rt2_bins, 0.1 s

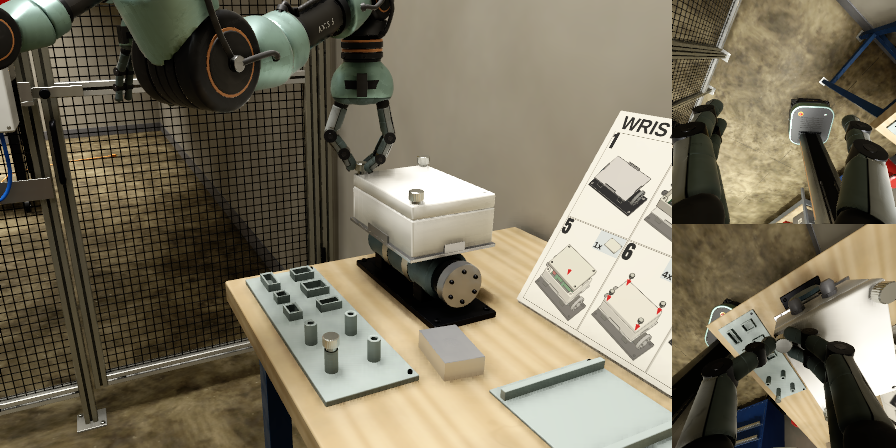R 532 -221 179, 0 0 -100, 53 -85 0, 9, tips 0 -17 145, 12 8 146, -12 11 146. L 547 298 242, 0 0 -100, 0 -100 0, 126, tips 0 75 145, 12 -74 147, -12 -74 147. Base. Camera -179 -666 384, 77 54 -34, 57 -82 -1

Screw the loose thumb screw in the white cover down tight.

0 128 128 128 128 128 88 255 128 128 128 128 128 128 128 128 128 128 128 128 128 128 128 0 128 128 128 128 128 128 128 128 128 128 128 128
